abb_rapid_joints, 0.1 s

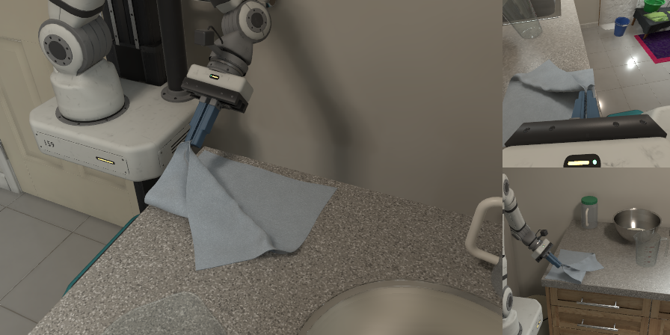R joints -95 17 131 -58 62 143, 196 360 72, 76 -9 -65, -11 -99 1, 3. Torso joints 481. Camera 727 708 490, -72 -33 -61, -41 91 -1
MoveAbsJ [-94.8,17.2,131.1,-57.7,61.9,143.4], vmax, fine, tool0;
g_MoveTo 2.5;
Set_torso [480.8];

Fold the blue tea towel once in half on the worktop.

MoveAbsJ [-100.5,23.4,131.0,-61.3,69.4,153.2], vmax, fine, tool0;
g_MoveTo 5.2;
